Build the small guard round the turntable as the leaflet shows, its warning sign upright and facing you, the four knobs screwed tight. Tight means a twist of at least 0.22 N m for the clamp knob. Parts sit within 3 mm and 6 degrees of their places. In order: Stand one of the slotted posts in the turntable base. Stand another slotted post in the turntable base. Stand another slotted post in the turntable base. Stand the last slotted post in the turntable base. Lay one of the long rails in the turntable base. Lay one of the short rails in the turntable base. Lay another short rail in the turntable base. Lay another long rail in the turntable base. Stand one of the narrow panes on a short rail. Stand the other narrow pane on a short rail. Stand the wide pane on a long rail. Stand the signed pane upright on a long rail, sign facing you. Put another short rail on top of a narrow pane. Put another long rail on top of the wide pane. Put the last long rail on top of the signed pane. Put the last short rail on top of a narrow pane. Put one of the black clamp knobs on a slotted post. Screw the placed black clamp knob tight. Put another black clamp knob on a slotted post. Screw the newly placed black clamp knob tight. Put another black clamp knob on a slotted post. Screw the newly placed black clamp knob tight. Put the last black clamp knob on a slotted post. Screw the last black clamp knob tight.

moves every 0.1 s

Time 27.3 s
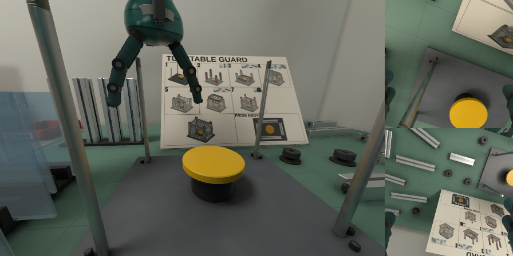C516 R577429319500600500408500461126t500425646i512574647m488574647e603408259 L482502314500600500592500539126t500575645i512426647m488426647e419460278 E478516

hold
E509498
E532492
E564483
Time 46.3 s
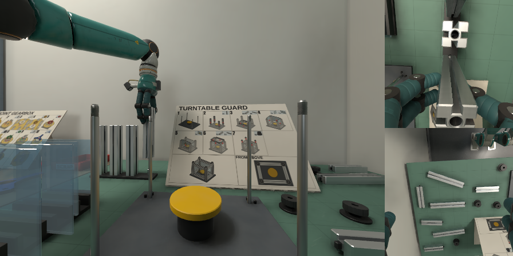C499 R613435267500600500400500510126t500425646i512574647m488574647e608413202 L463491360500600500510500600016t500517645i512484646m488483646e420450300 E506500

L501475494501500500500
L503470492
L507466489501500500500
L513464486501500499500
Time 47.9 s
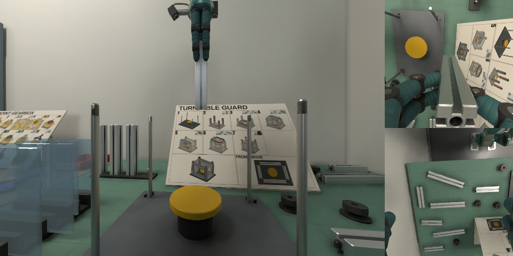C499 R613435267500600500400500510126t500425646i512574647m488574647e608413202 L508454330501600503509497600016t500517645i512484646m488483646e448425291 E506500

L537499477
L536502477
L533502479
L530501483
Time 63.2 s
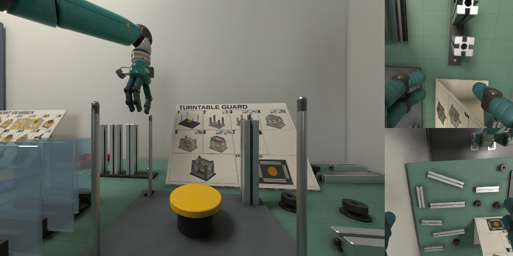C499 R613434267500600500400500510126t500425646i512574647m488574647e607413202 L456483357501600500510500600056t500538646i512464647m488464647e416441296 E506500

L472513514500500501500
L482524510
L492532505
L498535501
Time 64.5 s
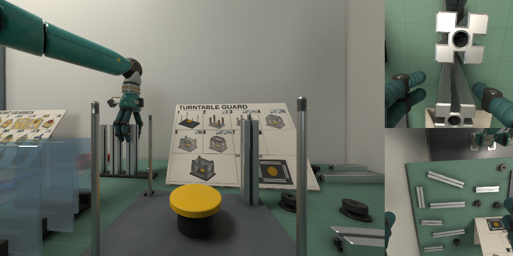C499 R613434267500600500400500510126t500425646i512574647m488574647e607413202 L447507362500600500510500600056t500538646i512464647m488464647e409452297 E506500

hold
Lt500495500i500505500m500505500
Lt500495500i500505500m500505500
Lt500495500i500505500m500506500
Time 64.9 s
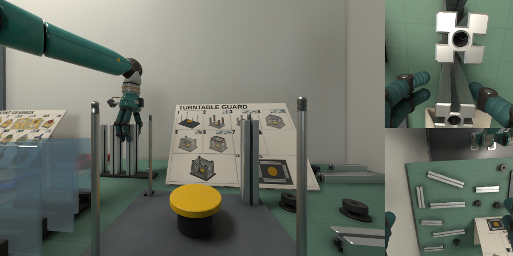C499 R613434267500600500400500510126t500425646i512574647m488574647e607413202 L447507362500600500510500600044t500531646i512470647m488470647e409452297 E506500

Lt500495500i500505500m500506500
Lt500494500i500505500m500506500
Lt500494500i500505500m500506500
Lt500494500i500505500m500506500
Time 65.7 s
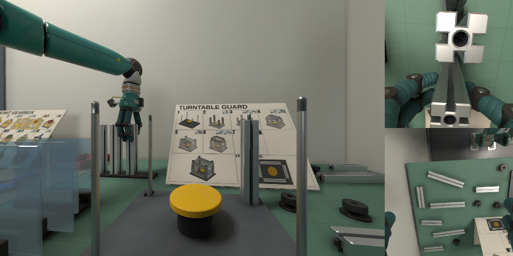C499 R613434267500600500400500510126t500425646i512574647m488574647e607413202 L447506362500600500510500600027t500524646i512480647m488480648e409452297 E506500

Lt500479492i500513495m500515494
Lt500475490i500516493m500518493
Li500515494m500517493
Lt500480491i500516494m500518493
Lt500480491
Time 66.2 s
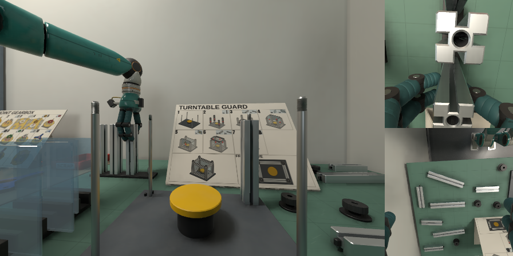C499 R613434267500600500400500510126t500425646i512574647m488574647e607413202 L447507361500600500510500600017t500517644i512483646m488483646e409452297 E506500

L500498500i500517494e501495499
L500494500
L501488501
L500484501
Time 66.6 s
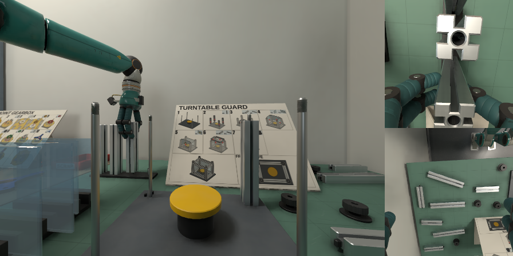C499 R613435267500600500400500510126t500425646i512574647m488574647e607413202 L447504362500600500510500600017t500517644i512483646m488484646e410450297 E506500

L500479500t500478490i500517493m500518493
L500475500t500477489i500518492m500519492
L500470499
L502467497
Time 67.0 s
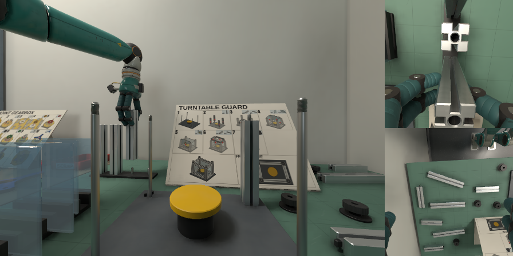C499 R613435267500600500400500510126t500425646i512574647m488574647e607413202 L447492361500600500510500600016t500517644i512484646m488484646e412446297 E506500

L506465493
L509464488
L512463484
L513463482
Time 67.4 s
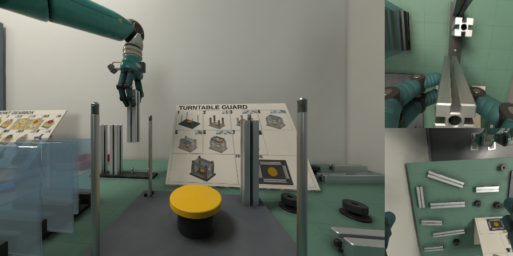C499 R613435267500600500400500510126t500425646i512574647m488574647e607413202 L451478357500600500510500600016t500517644i512484646m488484646e414440295 E506500

L513464480
L513465480500500499500
L514468479e504477489
L516472478500500500500e505475488
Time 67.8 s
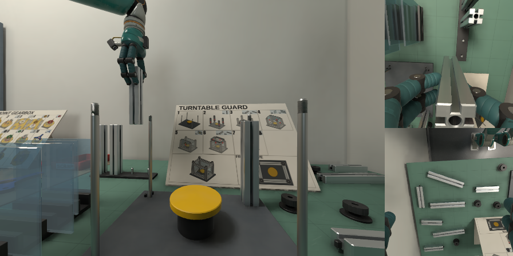C500 R611438267500600500400500510126t500425646i512574647m488574647e606417202 L456465347501600501510499600016t500517644i512484646m488484646e414435291 E506500

L519476476e504477487
L521483474500500500500e502483489
L521488473e500488491
L521493472e499492493
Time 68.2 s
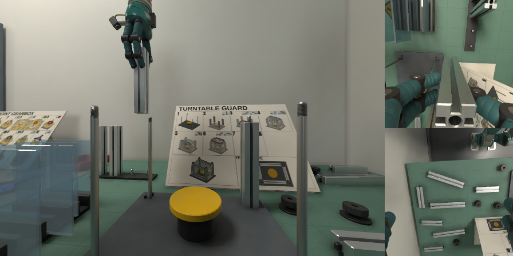C500 R613435268500600500400500510126t500425646i512574647m488574647e608413203 L465456338500600501510499600016t500517644i512484646m488484646e417424287 E506500

L521496473e499493494
L519497475
L515497479
L512500483
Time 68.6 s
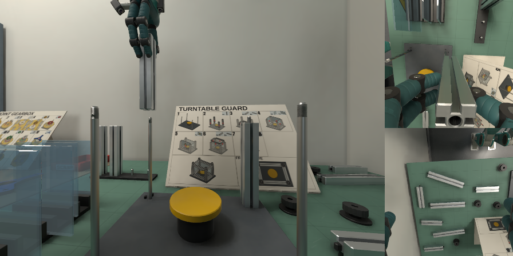C500 R613436268500600500400500510126t500425646i512574647m488574647e608413203 L474455326500600501510499600016t500517644i512484646m488484646e416421285 E506500

L508502488
L504505494
L501506499
hold
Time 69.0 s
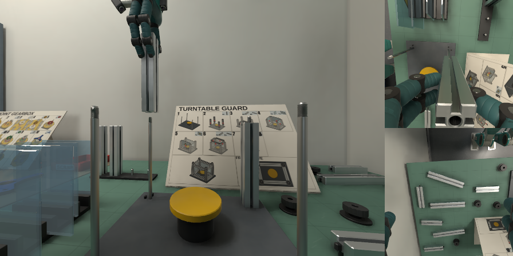C500 R613435268500600500400500510126t500425646i512574647m488574647e608413203 L476457324501600501510499600016t500517644i512484646m488484646e416421285 E506500

hold
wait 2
L500501499
L501502498
L501503498
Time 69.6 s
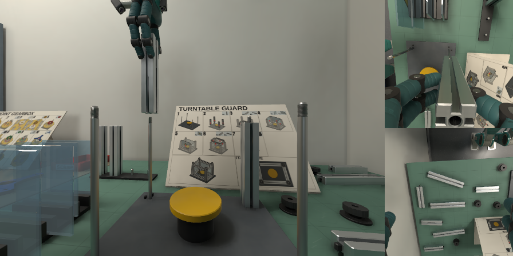C500 R613435268500600500400500510126t500425646i512574647m488574647e608413203 L476458324501600501510499600016t500517644i512484646m488484646e416422285 E506500

L501504499i500517493
L500506500
L500506500
L500506500
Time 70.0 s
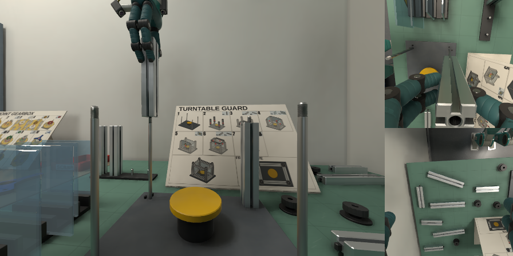C500 R613435268500600500400500510126t500425646i512574647m488574647e608413203 L476460323501600501510499600016t500517644i512484646m488484646e415423285 E506500

L501505500
L500505500
L500505499500501500500
L500505499
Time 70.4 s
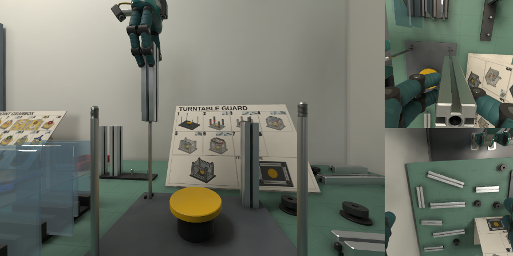C500 R613435268500600500400500510126t500425646i512574647m488574647e608413203 L476462323501600501510499600016t500517644i512484646m488484646e414423286 E506500

L500505500
L500505500
L500505500
L500505500
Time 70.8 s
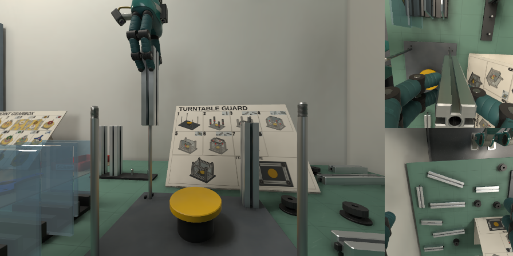C500 R613435268500600500400500510126t500425646i512574647m488574647e608413203 L476465323501600501510499599016t500517644i512484646m488484646e413424286 E506500

L500505500
L500505500
L500505500
L500505500
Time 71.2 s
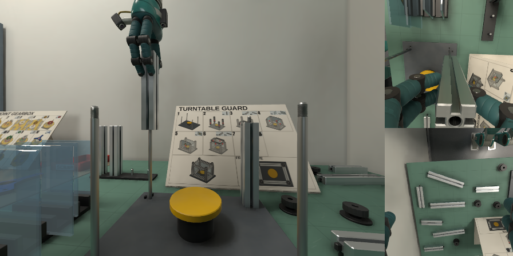C500 R613435268500600500400500510126t500425646i512574647m488574647e608413203 L476467323501600501510499599016t500517644i512484646m488484646e413425286 E506500

L500505500
L500505500
L500505499
L500505499
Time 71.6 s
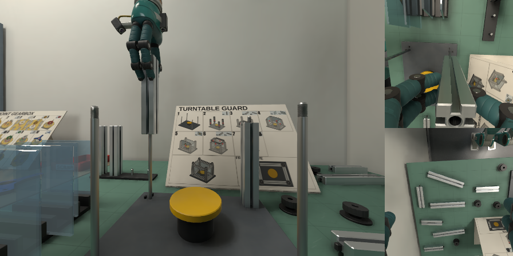C500 R613435268500600500400500510126t500425646i512574647m488574647e608413203 L476470323501600501510499599016t500517644i512484646m488484646e412426287 E506500

L500505500
L500505500
L500505500
L499505500
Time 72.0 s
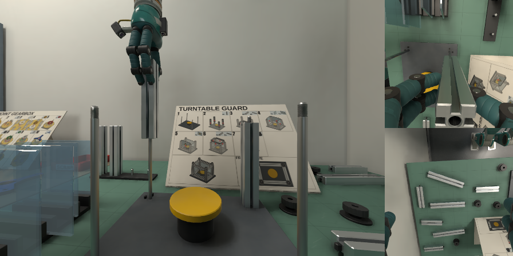C500 R613435268500600500400500510126t500425646i512574647m488574647e608413203 L476472323501600501510499599016t500517644i512484646m488484646e412427287 E506500

L499506500
L500506499
L500505499
L500505500e500499499
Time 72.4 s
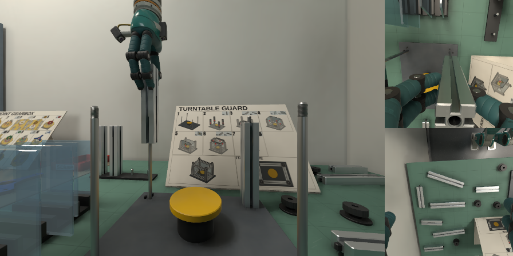C500 R613435268500600500400500510126t500425646i512574647m488574647e608413203 L476475323501600501510499599016t500517644i512484646m488484646e411428287 E506500

L500506500
L500505500
L500505500
L500505500
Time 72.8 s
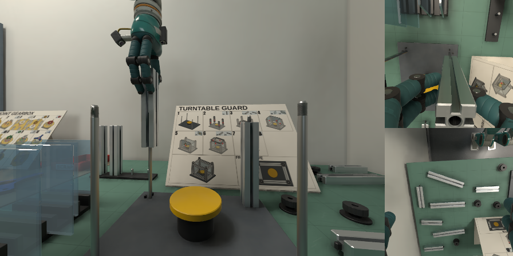C499 R613435267500600500400500510126t500425646i512574647m488574647e608413201 L476477322501600501511499599016t500517644i512484646m488484646e410428286 E506500

L500505500
L500505500
L500506500
L500506500
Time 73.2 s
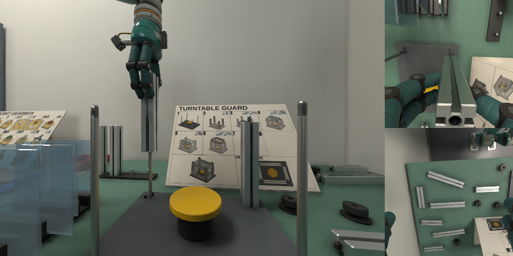C499 R613435267500600500400500510126t500425646i512574647m488574647e608413201 L476480322501600501511499599016t500517644i512484646m488484646e410429286 E506500

L500505500
L500505500
L500505500
L500506500
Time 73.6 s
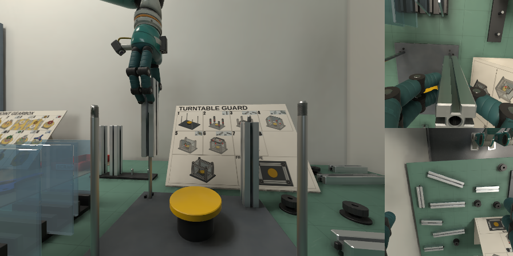C499 R613435267500600500400500510126t500425646i512574647m488574647e608413202 L476482322501600501511499599016t500517644i512484646m488484646e410430287 E506500

L499506500
L499506500
L500505500
L500505500t500476488i500516494
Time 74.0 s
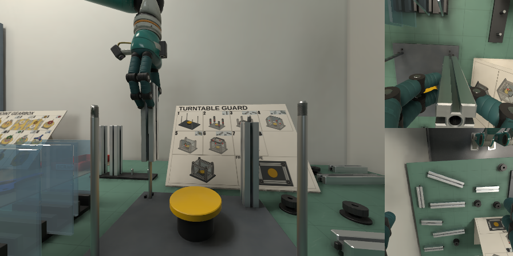C499 R613435267500600500400500510126t500425646i512574647m488574647e608413202 L476485322501600501510499599016t500517644i512484646m488484646e409431287 E506500

L501505500
L501505500
L500505499
L500505499
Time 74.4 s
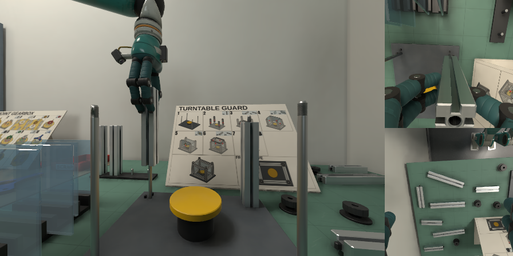C499 R613435267500600500400500510126t500425646i512574647m488574647e608413201 L476487322501600501511499599016t500517644i512484646m488484646e409432288 E506500

L500505500
L500505500
L500505500
L500505500
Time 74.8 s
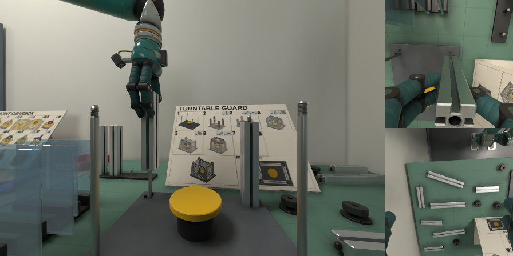C499 R613435267500600500400500510126t500425646i512574647m488574647e608413202 L476490322501600501511499599016t500517644i512484646m488484646e409433288 E506500

L501505500
L501505500
L500505500
L500505500
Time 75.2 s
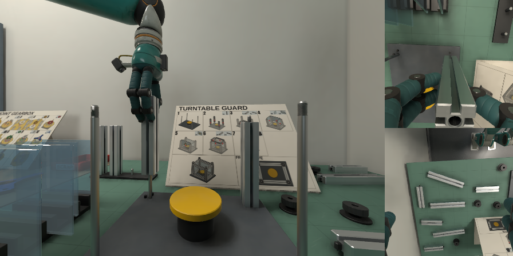C499 R613435267500600500400500510126t500425646i512574647m488574647e608413202 L476493322500600501511499599016t500517644i512484646m488484646e409434289 E506500

L500505500
L500506500
L500506500
L500505500
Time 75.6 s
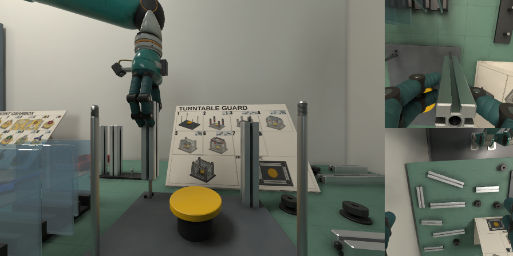C499 R613435267500600500400500510126t500425646i512574647m488574647e608413202 L476495322501600501510499599016t500517644i512484646m488484646e408435289 E506500

L500505500
L500505500
L500505500
L500504500e501498499
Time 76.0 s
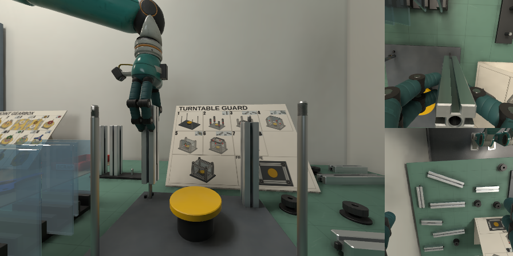C499 R613435267500600500400500510126t500425646i512574647m488574647e608413202 L476497322501600501511499599016t500517644i512484646m488484646e408436290 E506500

L500505500
L500505500
L499505500
L499505500
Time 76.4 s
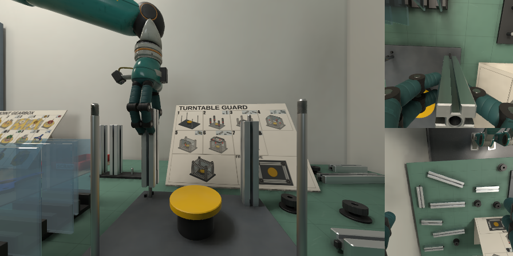C499 R613435267500600500400500510126t500425646i512574647m488574647e608413202 L476499322501600501511499599016t500517644i512484646m488484646e408435290 E506500

L500505500
L500506499
L500506499
L500505500
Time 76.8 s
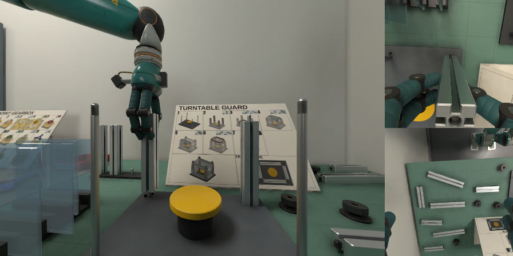C499 R613435267500600500400500510126t500425646i512574647m488574647e608413202 L476502322501600501511499599016t500517644i512484646m488484646e408436290 E506500

L500505499
L500505499
L500505500
L500505500
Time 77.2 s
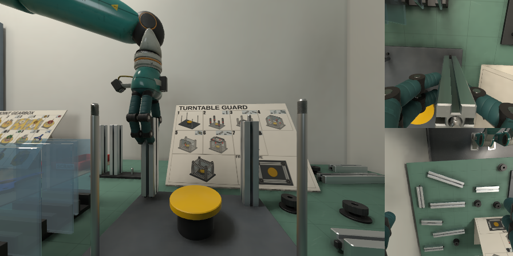C499 R613435267500600500400500510126t500425646i512574647m488574647e608413202 L476504322501600501511499599016t500517644i512484646m488484646e408437291 E506500

L500505500
L500505500
L500504500
L500503500
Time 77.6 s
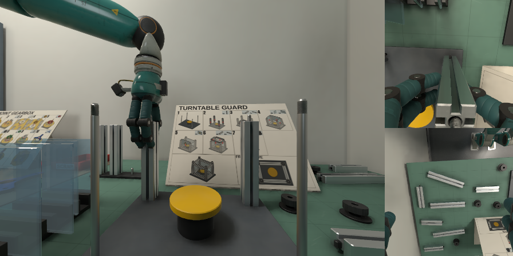C499 R613435267500600500400500510126t500425646i512574647m488574647e608413202 L476506322501600501511499599016t500517644i512484646m488484646e408438291 E506500

hold
L500500500
hold
hold
hold
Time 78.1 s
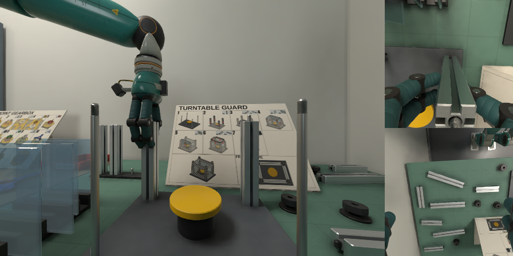C499 R613435267500600500400500510126t500425646i512574647m488574647e608413202 L476506322501600501511499599016t500517644i512484646m488484646e408438291 E506500

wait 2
Lt500478489i500515494m500517493
Lt500490496i500507498m500508497
Lt500501500i500499500m500499500
Lt500502500i500498500m500498500
Lt500503500i500497500m500497500
Lt500504500i500496500m500496500
Lt500511500i500490500m500490500
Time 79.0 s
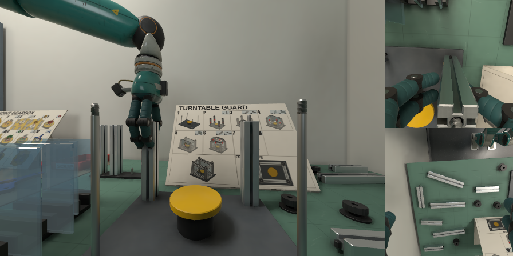C499 R613435267500600500400500510126t500425646i512574647m488574647e608413202 L476506322501600501511499599023t500520644i512480646m488480646e408438291 E506500

Lt500521501i500484501m500484501
Lt500524501
Lt500525501m500491500
Lt500525501i500496500m500496500
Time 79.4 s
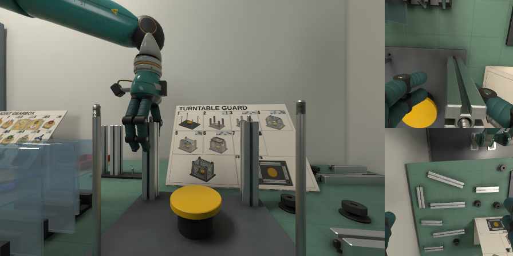C500 R611439267500600500400500510126t500425646i512574647m488574647e606417202 L474510321500600500511500599045t500528643i512466647m488466647e406442292 E506500

Lt500525501
Lt500525501
Lt500525501
Lt500496501
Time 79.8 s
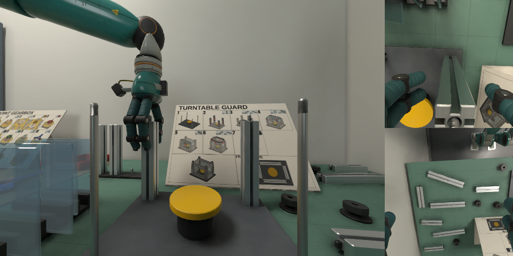C499 R613435267500600500400500510126t500425646i512574647m488574647e608413202 L476506322501600501511499599071t500553645i512464647m488465647e408438291 E506500

Lt500486501
Lt500485501
Lt500491500
hold
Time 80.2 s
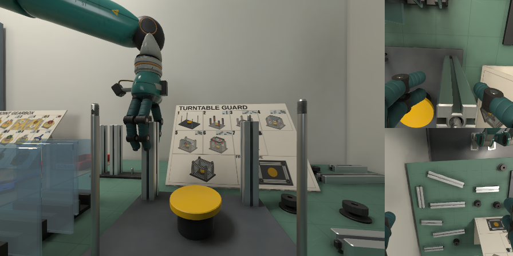C499 R613435267500600500400500510126t500425646i512574647m488574647e608413202 L476506322501600501511499599057t500538646i512464647m488465647e408438291 E506500

hold
hold
L500497499
L501492500
L501485500
